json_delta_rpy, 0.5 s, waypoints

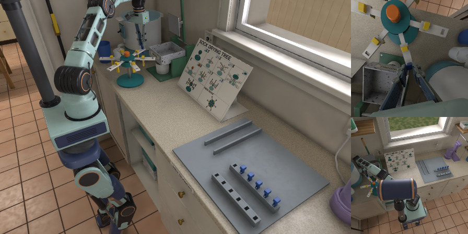R 513 450 202, 0 0 -100, -47 88 0, 19. Base. Camera -48 -913 793, 39 67 -63, 86 -51 0

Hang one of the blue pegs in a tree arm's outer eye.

{"arm": {"position": {"x": 0.0, "y": 0.0, "z": -6.0}, "rotation": {"roll": 0.3, "pitch": -0.2, "yaw": 0.5}, "grip": 0.00}, "base": {"forward": 0.0, "left": 0.4, "turn_left": 0.0}}
